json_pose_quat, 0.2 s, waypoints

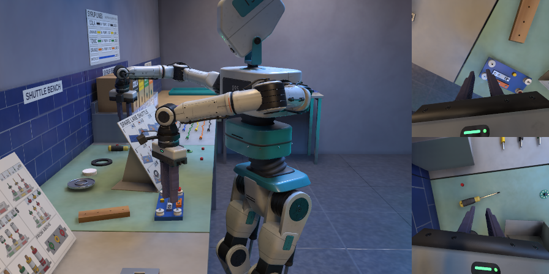R 406 -606 155, -8 -15 -99, -70 71 -5, 33. L 530 225 88, 0 0 -100, 14 -99 0, 34. Base. Camera 980 1285 565, -46 -85 -24, -88 48 -1
{"right": {"position": [0.406, -0.606, 0.155], "rotation": [0.064, 0.374, -0.923, 0.053], "gripper": 0.033}, "left": {"position": [0.530, 0.225, 0.088], "rotation": [0.002, 0.998, 0.070, 0.000], "gripper": 0.034}, "base": [0.000, 0.000, 0.000]}

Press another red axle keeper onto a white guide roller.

{"right": {"position": [0.410, -0.647, 0.122], "rotation": [0.069, 0.431, -0.898, 0.055]}}
